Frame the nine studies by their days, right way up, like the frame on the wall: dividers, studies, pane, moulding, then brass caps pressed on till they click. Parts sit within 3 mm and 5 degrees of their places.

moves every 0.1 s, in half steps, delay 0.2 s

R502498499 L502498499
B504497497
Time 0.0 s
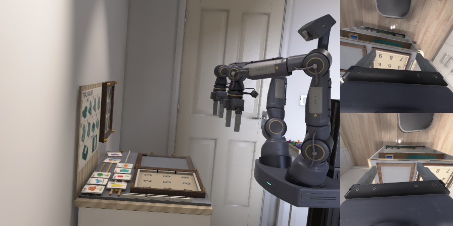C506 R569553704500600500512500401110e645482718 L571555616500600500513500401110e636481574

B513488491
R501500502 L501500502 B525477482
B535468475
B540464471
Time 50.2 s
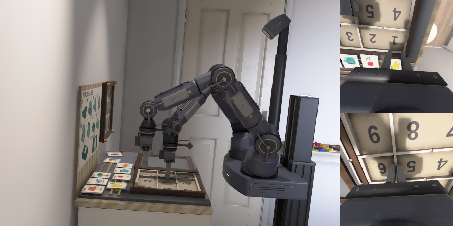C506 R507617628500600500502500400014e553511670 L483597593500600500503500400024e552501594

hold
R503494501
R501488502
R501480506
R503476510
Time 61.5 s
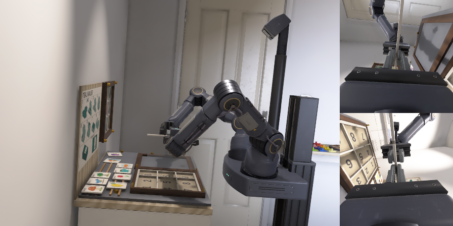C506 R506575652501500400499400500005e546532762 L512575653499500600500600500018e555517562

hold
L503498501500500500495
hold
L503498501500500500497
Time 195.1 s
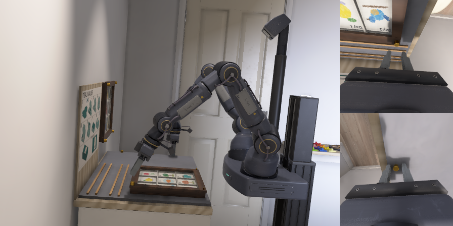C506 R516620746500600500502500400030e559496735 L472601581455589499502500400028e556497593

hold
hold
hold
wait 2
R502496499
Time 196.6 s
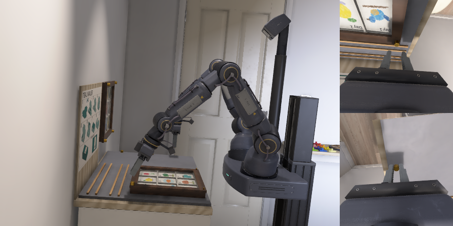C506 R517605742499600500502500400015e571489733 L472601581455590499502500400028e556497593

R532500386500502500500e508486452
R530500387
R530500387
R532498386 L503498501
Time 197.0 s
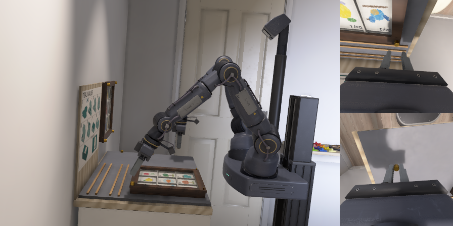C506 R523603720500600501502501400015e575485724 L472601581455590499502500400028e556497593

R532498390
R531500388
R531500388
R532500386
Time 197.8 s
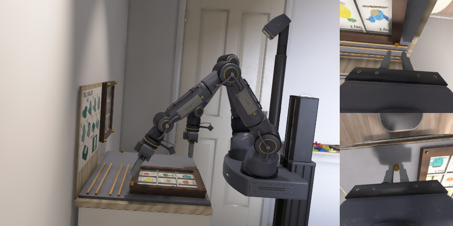C506 R536603673500600501501501400015e576484702 L472601581455590499502500400028e556497593

R519500436
R509498467
R504498491
hold
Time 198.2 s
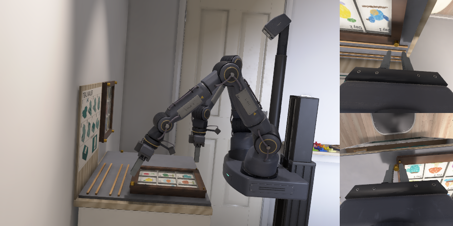C506 R541603653500600501501501400015e578485690 L472601580455589499502500400028e556497593

hold
hold
hold
R500500504
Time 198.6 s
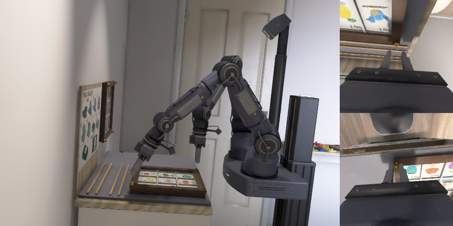C506 R541603653500600500501500400015e578485690 L472601581455590499502500400028e556497593

hold
hold
hold
R503516501
R504532500498500501500
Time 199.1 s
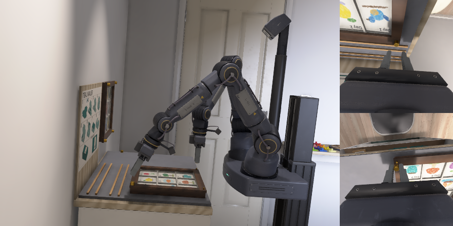C506 R541603653500600500501500400015e578485690 L472601581455589499502500400028e556497593

R504530500
R503516501
R502512503
R502512503
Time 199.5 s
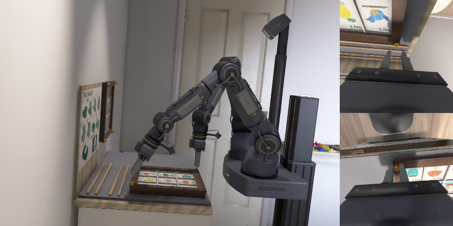C506 R542608653500600500501500400015e575487687 L472601581455590499502500400028e556497593

hold
hold
hold
R501500502
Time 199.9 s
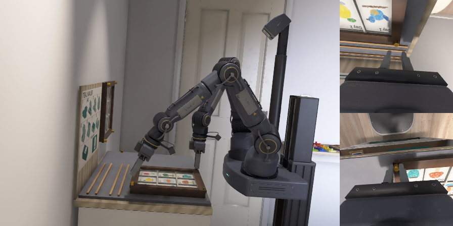C506 R541610653499600499501499400015e574488686 L472601580455590499502500400028e556497593

R501502502
R503504501
R503504501
R503504501
R501506502
R501506502
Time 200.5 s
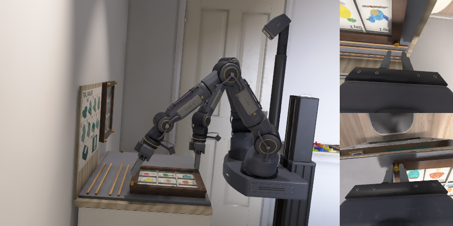C506 R541611653499600500501500400015e574488685 L472601581455589499502500400028e556497593

R502508503
R502510503
R502512503
R502516503
R502518503
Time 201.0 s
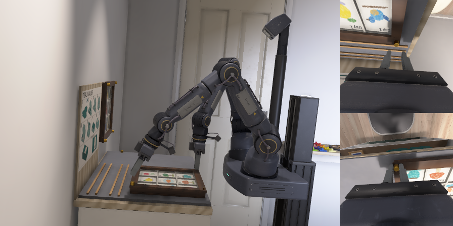C506 R541611653499600499501499400015e574488685 L472601581455589499502500400028e556497593

R501498502
hold
hold
R503498501
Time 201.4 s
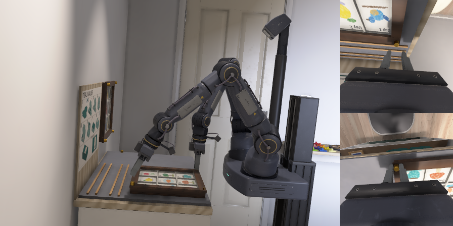C506 R541611653500600500501500400015e573489685 L472602580455590499502500400028e556497593

hold
hold
R504498503
hold
R504496503
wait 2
R504498503
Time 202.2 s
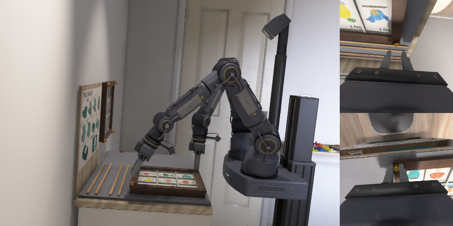C506 R541611653499600499501499400015e574489685 L472601581455589499502500400028e557497593

R504500503500500500513
hold
hold
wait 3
R500496500 L504498500
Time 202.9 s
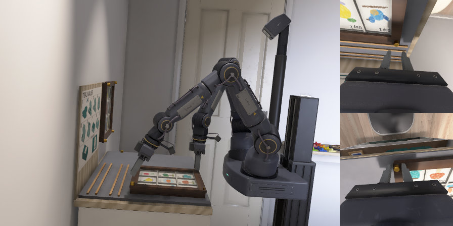C506 R542612653499600499501499400028e574489685 L472601581455589499502500400028e556497593

R501482502 L517498486500500496500
R501466502 L537496468500500491500
R498460508500500500500 L560494448499500487500
R491464521500500500503 L576492432501500481500
R475476549 L583492423502500478500
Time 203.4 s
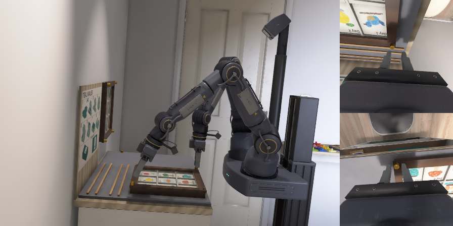C506 R541607653499600499501499400028e575487687 L477601576459591499502500400028e558496591

R459488574 L581492424499500478500
R449494593 L586492424499500478500
R446498597 L584492425499500478500
R446500599 L587492421499500478500
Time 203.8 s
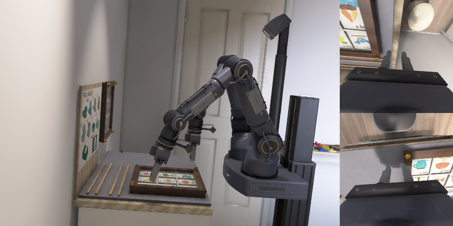C506 R533603666500600499501499400031e574485698 L496600559475597500502500400028e567493583

R446500597502500499500 L583492423500500479500
R446500599 L586490424502500478500
R446500597 L581490427500500479500
R445502598 L569492438499500482500
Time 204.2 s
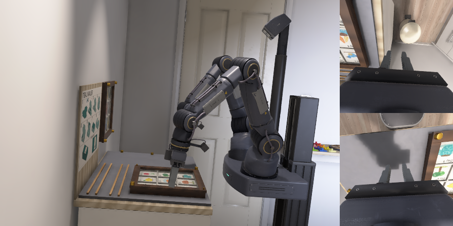C506 R522603686500600500501500400031e569486709 L513598543490599500502501400028e571493578

R445500595 L548494459499500487500
R445500598 L527496478
R446500597
R447502598
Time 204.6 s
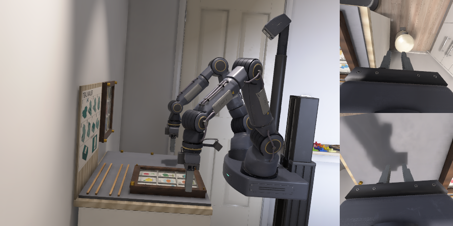C506 R510603706500600500501500400031e564489717 L524597533500600500502500400028e573494576

R446502597
R445500595
R447500594 L503498501
R448502596
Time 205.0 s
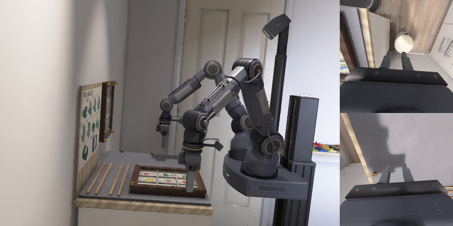C506 R498604726500600500501500400031e558495725 L524597533500600500502500400028e573494576

R451508589
R466526563
R480546534
R493550513
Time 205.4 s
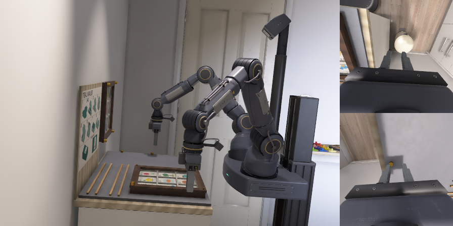C506 R488605742501600500501500400031e552500730 L524597533500600500502500400028e573493576

R499540503
R503522501
hold
hold
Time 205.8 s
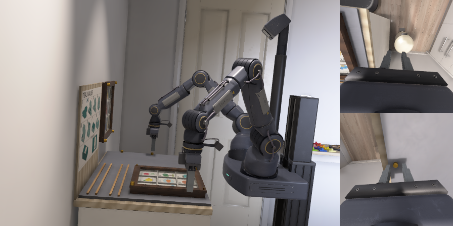C506 R487615745500600500501500400031e546507733 L524597533500600500502500400028e573493576

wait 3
R502498499
hold
R502498499
hold
hold
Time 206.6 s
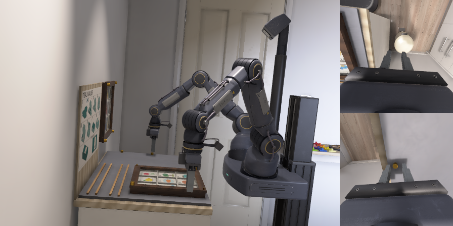C506 R487615745500600500501500400031e546507733 L524597533500600500502500400028e573493576

R499512503
R497524506500498500500
R497528506
R500520504
hold
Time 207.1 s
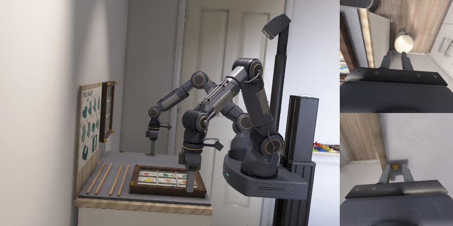C506 R486618746500600500502500400031e545508733 L524597533500600500502500400028e573493576

hold
hold
R502500499500500500469
hold
hold
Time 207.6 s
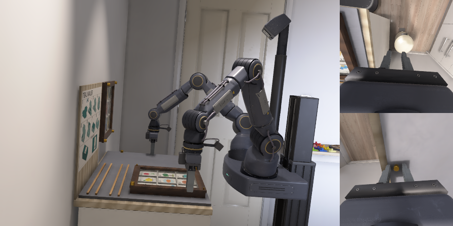C506 R486620746500600500502500400031e544510733 L524597533500600500502500400028e573493576

hold
hold
hold
R503490501
R501474502
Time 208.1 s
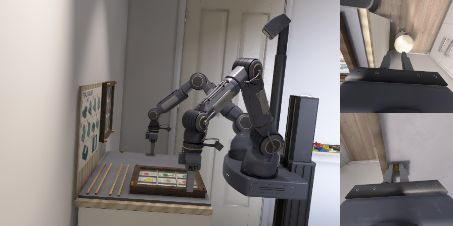C506 R486620746500600500502500400015e544510733 L524597533500600500502500400028e573493576

R501458502
R503448501
R505442493
R510436476
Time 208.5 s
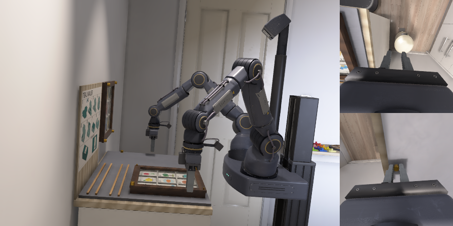C506 R486614746500600500502500400015e546508733 L524597533500600500502500400028e573493576

R519448448500498500500
R528472420500494500500
R535492400500494500500
R538498396500494500500
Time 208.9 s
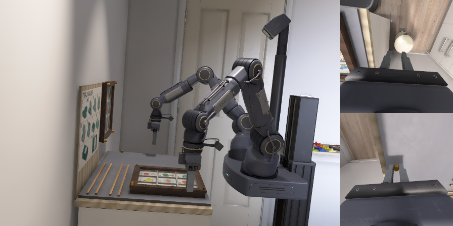C506 R488603738500600500503500400015e552501730 L524597533500600500502500400028e573493576

R539500393497494499500
R539498393497494499500e515480453
R538498396500494500500
R538498396500494500500
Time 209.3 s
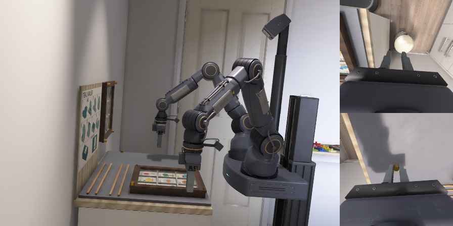C506 R496603717500600500508500400015e556495723 L524597533500600500502500400028e573493576

R538500396500494500500
R539500393500494500500
R537498394500494500500
R537498394497494499500
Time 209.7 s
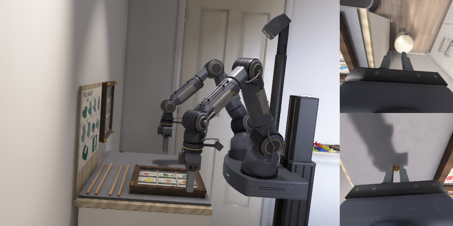C506 R505603692500600500512500401015e560491710 L524597533500600500502500400028e573493576

R538500396497492499500
R539500398
R540498395500494500500
R538498396500494500500
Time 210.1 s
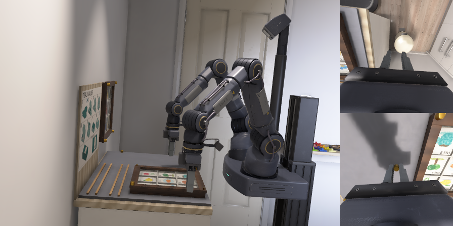C506 R513603670500600500517500401015e562491699 L524597533500600500502500400028e573493576

R536498397500494500500
R537500399498494501500
R538498396498494501500
R537498394498494501500
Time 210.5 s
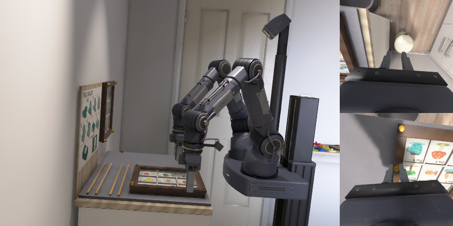C506 R520603648500600500521500402015e565493687 L524597533500600500502500400028e573493576

R538498396500494500500
R537500399499494498500
R538500396497494499500
R537498399498494501500
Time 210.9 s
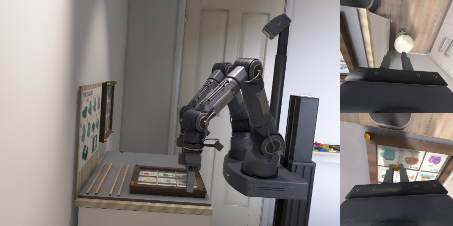C506 R527603629500600500525500403015e567495677 L524597533500600500502500400028e573493576

R537498399500494500500
R537498394500494500500
R538500396498494501500
R537498399498494501500
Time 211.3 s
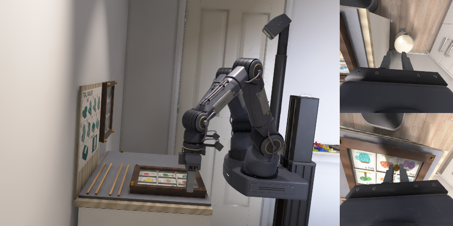C506 R535603607501600500529500404015e570501665 L524597533500600500502500400028e573493576

R534498410498494501500
R525498431
R517500456500498500500
R508498482500498500500
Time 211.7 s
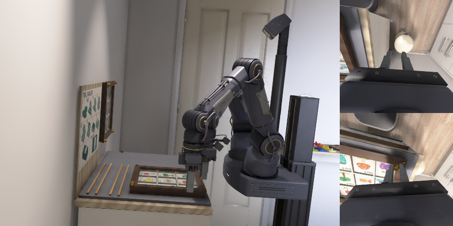C506 R542603585500600500533500406015e574513650 L524597533500600500502500400028e573493576

hold
hold
hold
hold
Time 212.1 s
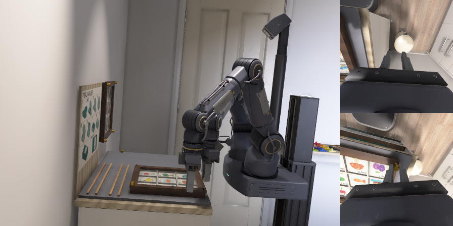C506 R543603583500600500534500406015e574515649 L524597533500600500502500400028e573493576

hold
R502500503
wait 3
R499516503
R498532501
R499532503
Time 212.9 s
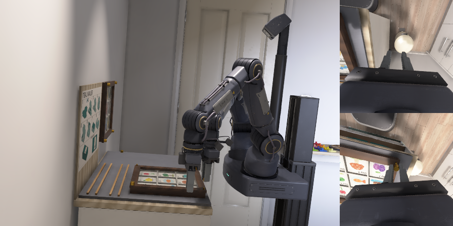C506 R543603583500600500534500406015e574515648 L524597533500600500502500400028e573493576

R501516502
R501510502
R501512502
R501510502
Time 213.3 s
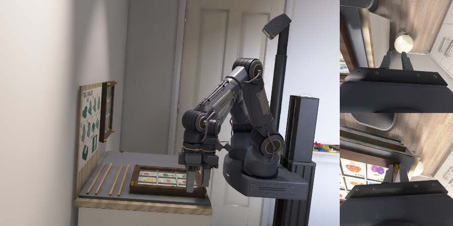C506 R543609583500600500534500406015e573517647 L524597533500600500502500400028e573493576

hold
hold
hold
hold
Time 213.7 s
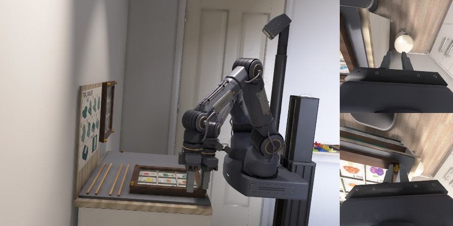C506 R543611583500600500534500406015e573518647 L524597533500600500502500400028e573493576

R504502503
R504504503
R501506502
R501506502499500498500
R501508502
R502510503
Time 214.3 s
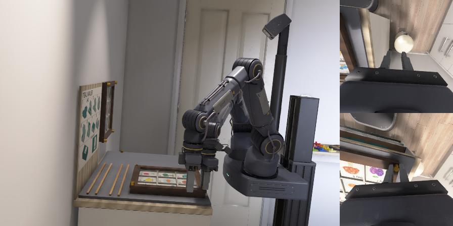C506 R543611583501600500534500406015e573518647 L524597533500600500502500400028e573493576

R502512503
R502516503
R502518503
R502520503
R502522503
R502524503
R501498502
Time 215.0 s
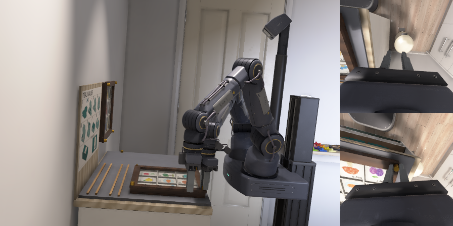C506 R543611583501600499534499406015e573519647 L524597533500600500502500400028e572493576

hold
hold
hold
hold
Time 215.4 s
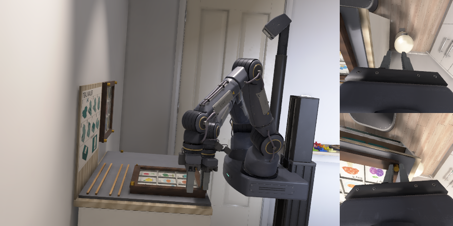C506 R543611583501600500534499406015e573519647 L524597533500600500502500400028e572494576

hold
R504496503
hold
hold
hold
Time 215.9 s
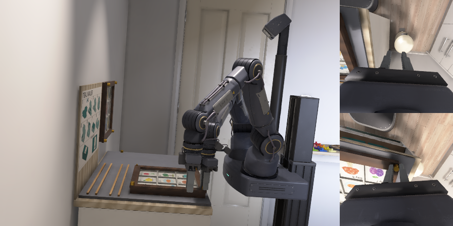C506 R543611583501600499534499406015e573518647 L524597533500600500502500400028e573493576

hold
R502498503
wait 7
R501498502500500500513
hold
hold
hold
hold
hold
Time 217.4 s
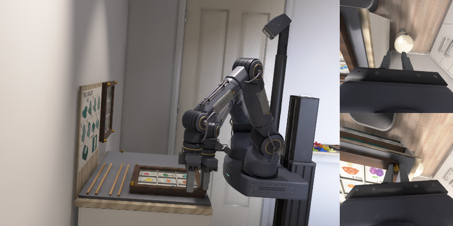C506 R543611583501600499534499406023e572518647 L524597533500600500502500400028e573493576

R504494503
R504480503
R502466503
R497460511
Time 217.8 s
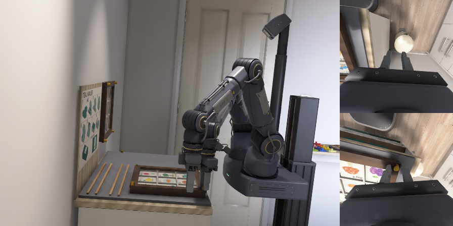C506 R543610583501600500534499406028e573518647 L524597533500600500502500400028e573493576

R489464525499502503503
R470476553500506504500
R454486581500508504500
R443494599500510504500
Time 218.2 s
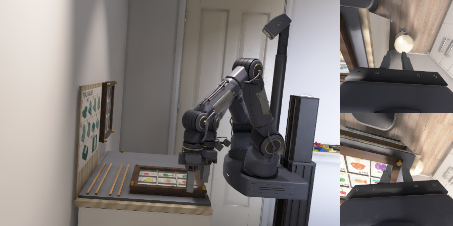C506 R540603588499600499532499405031e573512652 L524597533500600500502500400028e573493576

R442496601500510504500
R440498602500510504500
R440500602500510504500
R442500601500510504500
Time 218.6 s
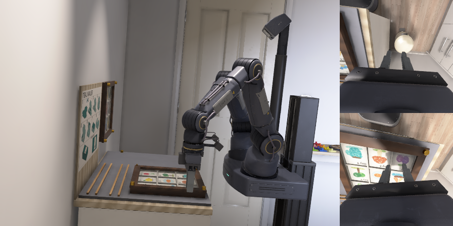C506 R529603605497600499526500403031e569505660 L524597533500600500502500400028e573493576

R442498601500510504500
R443498599500510504500
R442498601500510504500
R440500602500512504500
